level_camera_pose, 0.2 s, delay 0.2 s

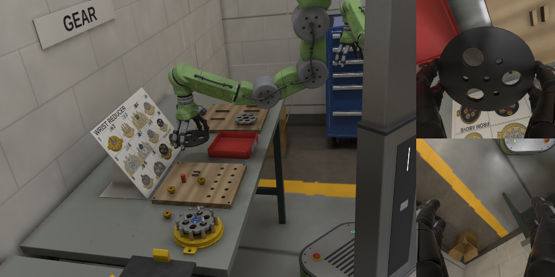R 601 616 1905, 0 100 0, -83 0 -56, 126, tips 18 -74 147, 18 74 147, -18 74 147, -18 -74 147. L -155 676 1394, 0 100 0, -63 0 -78, 126, tips 18 73 146, 18 -69 147, -18 -69 147, -18 73 146. Base. Camera 761, -6 44 90, 99 14 0
R650654726500600500417500444126t500500500i500500500m500500500r500500500 L461669599500600500437500422126t500500500i500500500m500500500r500500500 B500500500

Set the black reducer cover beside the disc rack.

L467670616500600500443500418111t500488503i501530504m501524505r501466506
